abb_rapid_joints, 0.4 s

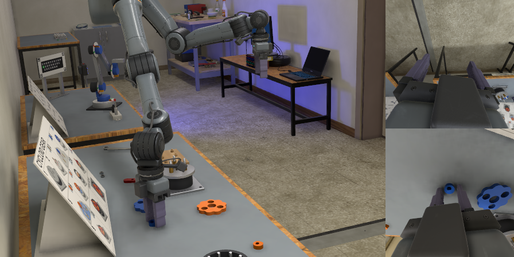R joints 11 29 85 44 26 -71 37, 105 -766 864, 0 0 -100, -54 84 0, 36. L joints 30 -12 -29 76 15 -109 16, 539 -4 1089, 0 0 -100, 0 -100 0, 94. Torso joints 642. Base. Camera 168 -2047 1488, 4 96 -28, 100 -6 -7
T_ROB_R: MoveAbsJ [10.6,28.8,85.0,43.7,26.1,-71.4,36.6], vmax, fine, tool0;
T_ROB_R: g_MoveTo 35.6;
T_ROB_L: MoveAbsJ [30.4,-12.0,-28.6,75.8,15.4,-108.5,15.8], vmax, fine, tool0;
T_ROB_L: g_MoveTo 94.0;
Set_torso [642.5];
Set_base [0.0,0.0,0.0];

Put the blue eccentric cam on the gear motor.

T_ROB_R: g_MoveTo 0.0;
Set_base [0.1,0.1,0.0];
